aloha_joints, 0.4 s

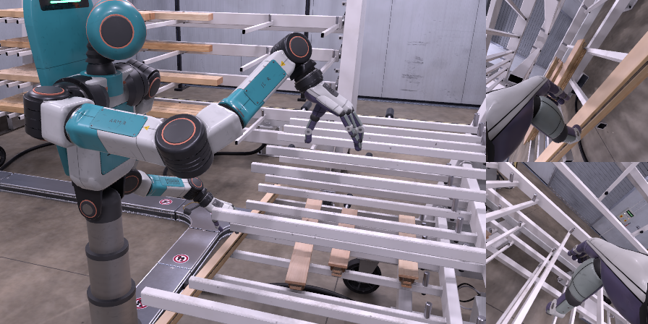R joints 85 11 -56 80 43 -100 52, 624 14 666, 0 0 -100, 100 0 0, 93, tips 15 -10 122, 21 103 119, 4 105 123, -13 105 119, -28 101 98. L joints -18 1 58 80 71 -48 -104, 193 514 98, 20 28 -94, -98 12 -17, 55, tips 15 -14 122, 21 -84 123, 4 -85 123, -12 -87 120, -28 -88 105. Torso joints 479. Camera 745 -1036 1008, -28 89 -36, 95 31 1
[-0.317, 0.011, 1.011, 1.390, 1.242, -0.837, -1.809, 0.60, 0.015, -0.014, 0.122, 0.021, -0.084, 0.123, 0.004, -0.085, 0.123, -0.012, -0.087, 0.120, -0.028, -0.088, 0.105, 1.479, 0.188, -0.976, 1.402, 0.749, -1.749, 0.899, 1.00, 0.015, -0.010, 0.122, 0.021, 0.103, 0.119, 0.004, 0.105, 0.123, -0.013, 0.105, 0.119, -0.028, 0.101, 0.098, 0.479]

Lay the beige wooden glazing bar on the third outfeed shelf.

[-0.307, 0.015, 1.007, 1.364, 1.245, -0.823, -1.832, 0.66, 0.015, -0.010, 0.121, 0.021, -0.086, 0.123, 0.004, -0.086, 0.123, -0.012, -0.087, 0.120, -0.027, -0.088, 0.105, 1.479, 0.188, -0.976, 1.401, 0.749, -1.750, 0.899, 1.00, 0.015, -0.010, 0.122, 0.021, 0.103, 0.119, 0.004, 0.105, 0.123, -0.013, 0.105, 0.119, -0.028, 0.101, 0.098, 0.479]
